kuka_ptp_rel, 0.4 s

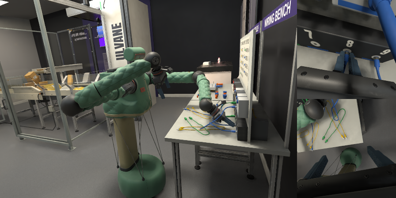R joints 132 90 -104 127 -65 91 -137, 521 -452 1163, 17 34 -92, 1 -94 -34, 110. L joints 91 1 -104 82 39 -75 96, 895 -258 894, 79 2 -62, 2 -100 -1, 13. Torso joints 601. Base. Camera 860 -1398 1374, -42 87 -24, 91 41 -10

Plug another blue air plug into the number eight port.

R: PTP_REL {A1 -0.06, A2 -0.06, A3 -0.04, A4 -0.06, A5 -0.03, A6 -0.06, A7 -0.03}
L: PTP_REL {A1 -0.15, A2 -0.03, A3 0.03, A4 -0.39, A5 -0.21, A6 0.30, A7 -0.27}
L: GRIP(0.0)
